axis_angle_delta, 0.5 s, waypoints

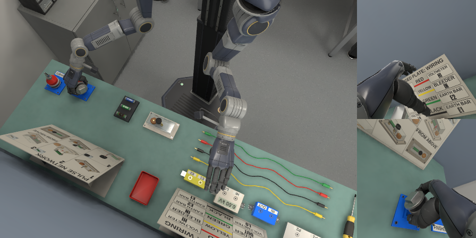R 506 -381 58, -2 -4 -100, 100 -2 -2, 43, tips 15 14 124, 23 72 125, 6 72 125, -10 43 56, -24 42 51. L 506 381 323, 46 19 -87, -80 -33 -50, 96, tips 15 12 123, 21 -106 124, 4 -106 125, -13 -107 122, -28 -104 102. Base. Camera 655 374 1181, -26 -22 -94, -60 80 -2

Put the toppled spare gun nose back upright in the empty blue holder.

right position: -0.5 5.3 0.3; rotation: -0.12 0.03 -0.99 34.0; gripper: 2.8; thumb: 0.1 2.5 -0.4; index: -0.1 -1.1 -0.2; middle: 0.0 -1.1 -0.3; ring: -0.1 0.1 0.0; little: 0.1 0.0 0.0
left position: 0.0 0.0 0.0; thumb: 0.0 0.0 0.0; middle: 0.0 0.0 0.0
base: 0.0 0.0 0.0
